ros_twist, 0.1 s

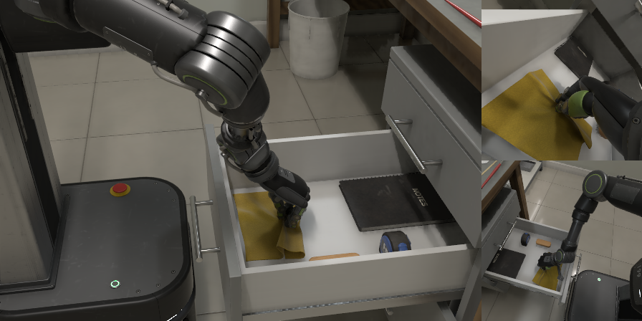R 404 -91 24, -12 0 -99, 99 0 -12, 0, tips 16 46 112, 25 60 112, 6 59 114, -11 54 112, -28 56 99. Camera 209 -893 752, 11 80 -59, 99 -14 -1

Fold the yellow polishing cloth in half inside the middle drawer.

twist: {linear: {x: 0.018, y: -0.004, z: 0.058}, angular: {x: -0.07, y: 0.42, z: -0.01}}
gripper: {position: 0.000}
thumb: {thumb_x: 0.000, thumb_y: 0.000, thumb_z: 0.000}
index: {index_x: 0.000, index_y: 0.000, index_z: 0.000}
middle: {middle_x: 0.000, middle_y: 0.000, middle_z: 0.000}
ring: {ring_x: 0.000, ring_y: 0.000, ring_z: 0.000}
little: {little_x: 0.000, little_y: 0.000, little_z: 0.000}
